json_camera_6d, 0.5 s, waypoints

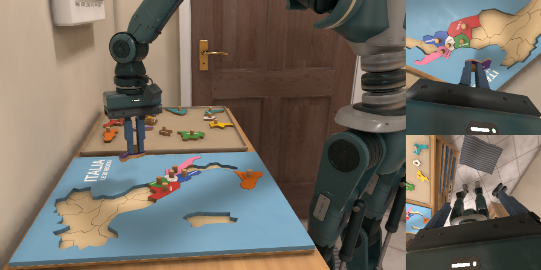R 381 -438 1266, 0 95 32, 81 -19 55, 110. L -144 25 795, 0 95 32, -91 13 -40, 10. Base. Camera 375, 0 -95 -32
{"right": {"position": [0.381, -0.438, 1.266], "rotation": [-0.585, -0.258, 0.769, 0.811, -0.186, 0.555], "gripper": 0.110}, "left": {"position": [-0.144, 0.025, 0.795], "rotation": [0.422, 0.291, -0.858, -0.906, 0.135, -0.400], "gripper": 0.010}, "base": [0.000, 0.000, 0.000]}

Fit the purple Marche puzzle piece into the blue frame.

{"right": {"position": [0.381, -0.438, 1.266], "rotation": [-0.585, -0.259, 0.768, 0.811, -0.187, 0.555], "gripper": 0.110}, "left": {"position": [-0.131, 0.073, 0.777], "rotation": [0.435, 0.287, -0.854, -0.900, 0.138, -0.413], "gripper": 0.000}, "base": [0.000, 0.000, 0.000]}
